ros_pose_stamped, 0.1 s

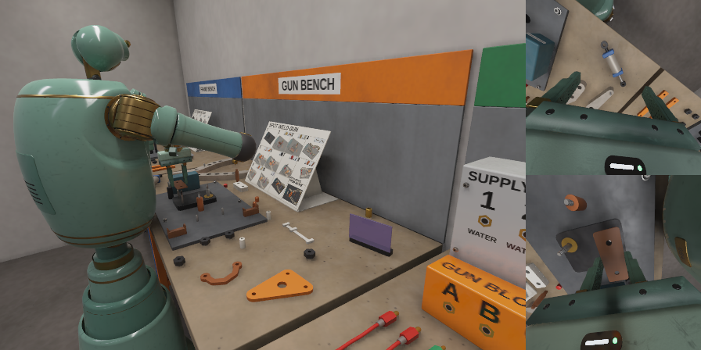R 258 -56 955, 0 0 -100, -94 34 0, 38. L 324 298 1044, 0 0 -100, 0 100 0, 110. Base. Camera -290 -979 1287, 71 64 -30, 66 -75 -6
right_pose: {position: {x: 0.2580, y: -0.0562, z: 0.9552}, orientation: {x: -0.574, y: 0.819, z: 0.000, w: 0.000}}
right_gripper: {position: 0.0385}
left_pose: {position: {x: 0.3244, y: 0.2984, z: 1.0438}, orientation: {x: 0.000, y: -1.000, z: 0.000, w: 0.001}}
left_gripper: {position: 0.1100}
base: {forward: 0.0000, left: 0.0000, turn_left: 0.000}

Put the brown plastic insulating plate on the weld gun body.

right_pose: {position: {x: 0.2577, y: -0.0567, z: 0.9486}, orientation: {x: -0.573, y: 0.820, z: 0.001, w: 0.002}}
right_gripper: {position: 0.0000}
left_pose: {position: {x: 0.3247, y: 0.2987, z: 1.0438}, orientation: {x: 0.000, y: -1.000, z: 0.000, w: 0.000}}
base: {forward: 0.0002, left: -0.0002, turn_left: 0.000}
